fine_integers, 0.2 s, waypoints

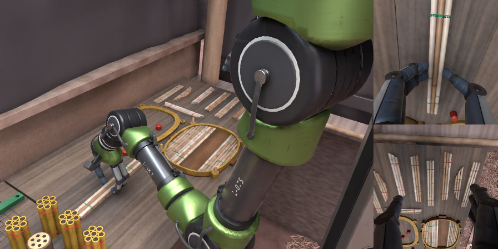R 361 -639 162, 0 0 -100, -100 0 0, 126, tips 0 -75 146, 12 74 147, -12 74 147. L 523 35 25, 0 0 -100, 100 -8 0, 26, tips 0 22 145, 12 -22 146, -12 -21 146. Base. Camera 52 601 675, 34 -78 -53, -90 -43 5
36143,-63896,16209,-22167,22242,23,12610,0,-7485,14559,1151,7363,14674,-1151,7363,14674,52254,3464,2524,23094,21255,24,2611,0,2169,14507,1152,-2183,14624,-1151,-2121,14592,0,0,0

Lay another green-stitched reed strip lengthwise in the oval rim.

36145,-63873,16149,-22158,22298,-11,12610,0,-7483,14560,1151,7360,14675,-1152,7360,14675,52128,3556,2145,23117,21286,-23,2177,0,1910,14460,1151,-2030,14587,-1152,-1923,14545,6,9,1
